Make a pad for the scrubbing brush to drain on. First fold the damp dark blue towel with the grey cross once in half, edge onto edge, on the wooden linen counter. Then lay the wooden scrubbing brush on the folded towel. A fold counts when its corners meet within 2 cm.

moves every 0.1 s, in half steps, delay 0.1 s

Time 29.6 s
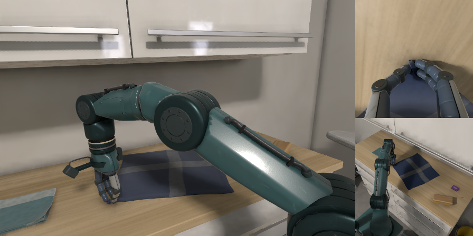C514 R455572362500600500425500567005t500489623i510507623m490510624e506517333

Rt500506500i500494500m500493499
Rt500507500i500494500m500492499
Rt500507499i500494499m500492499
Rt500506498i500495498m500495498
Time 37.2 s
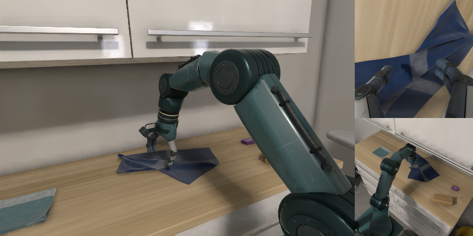C514 R488563395479597514421475556071t500457622i510542623m490542623e531500339

R559510457494428474500
R556508463495434476500
R547508468496444479500
R537506475496456484500
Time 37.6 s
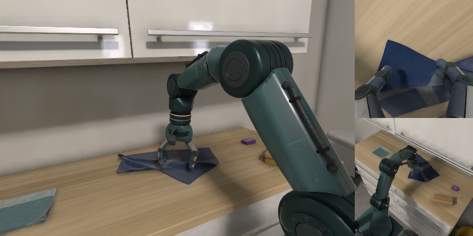C514 R500565387493600502401492510071t500457622i510542623m490542623e534497336

R525502483496472488500
R515500490498484492500
R509500496498492496500
hold
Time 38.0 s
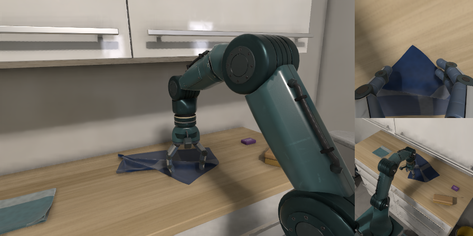C514 R505566383500600500400500491071t500457622i510542623m490542623e534497335

R504498498500500500500
hold
R502500499
R503506501
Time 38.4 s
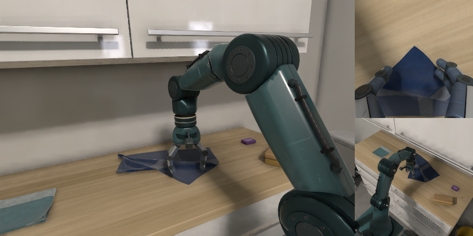C514 R505566383500600500400500490071t500457622i510542623m490542623e534497335

R503514501
R504520500
R504524500
R503520501
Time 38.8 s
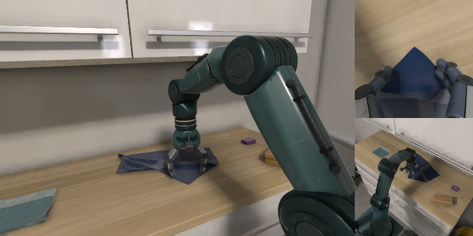C514 R505569384500600500400500490071t500457622i510542623m490542623e534497336

R503514501
hold
hold
hold
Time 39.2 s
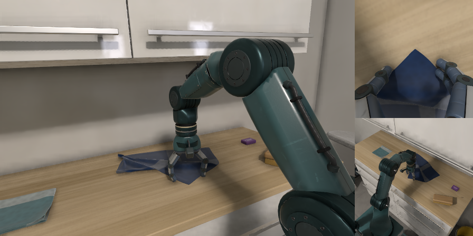C514 R505572384500600500400500490071t500457622i510542623m490542623e534498337

Rt500507500i500495500m500495500
hold
Ri500495500m500495500
Rt500502500i500495500m500495500
Ri500495500m500495500
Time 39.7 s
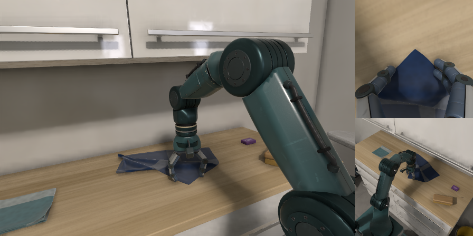C514 R505572384500600500400500490060t500463622i510538623m490538623e534498337

Rt500495500i500495500m500495500
Ri500495500m500495500
Rt500496500i500495500m500495500
Ri500495500m500495500
